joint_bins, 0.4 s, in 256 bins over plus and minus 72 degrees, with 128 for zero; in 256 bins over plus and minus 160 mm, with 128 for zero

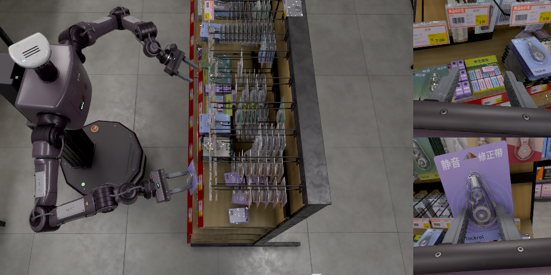R joints 19 78 9 109 -40 0 94, 613 -357 1216, 92 35 -18, 33 -94 -11, 40. L joints 40 52 -24 124 -63 -44 103, 582 176 1060, 85 -22 -48, -24 -97 1, 64. Torso joints 680. Base. Camera 689 -689 2490, -1 37 -93, 100 8 2

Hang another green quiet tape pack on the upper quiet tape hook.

128 128 128 128 128 128 128 77 107 147 142 120 137 148 118 149 128 128 128 128
